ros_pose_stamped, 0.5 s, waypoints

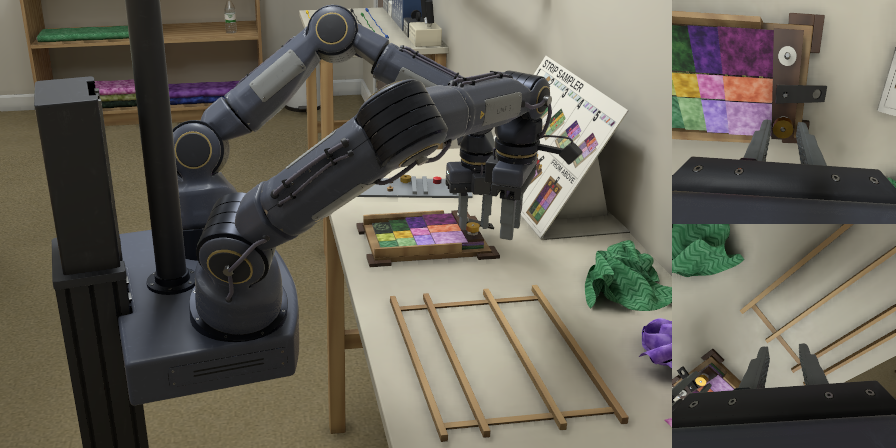R 510 -214 1016, 0 0 -100, -66 -75 0, 37. L 564 22 909, 0 0 -100, 98 -22 0, 32. Base. Camera -131 -1337 1629, 26 86 -43, 95 -30 -1
right_pose: {position: {x: 0.5101, y: -0.2143, z: 1.0158}, orientation: {x: -0.935, y: 0.354, z: -0.001, w: 0.001}}
right_gripper: {position: 0.0370}
left_pose: {position: {x: 0.5638, y: 0.0219, z: 0.9085}, orientation: {x: -0.780, y: -0.626, z: 0.001, w: 0.000}}
left_gripper: {position: 0.0319}
base: {forward: 0.0000, left: 0.0000, turn_left: 0.000}

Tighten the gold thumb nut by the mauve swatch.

right_pose: {position: {x: 0.5102, y: -0.2141, z: 1.0158}, orientation: {x: -0.935, y: 0.354, z: -0.001, w: 0.001}}
left_pose: {position: {x: 0.5644, y: 0.0225, z: 0.9080}, orientation: {x: -0.774, y: -0.633, z: 0.001, w: 0.001}}
left_gripper: {position: 0.0139}
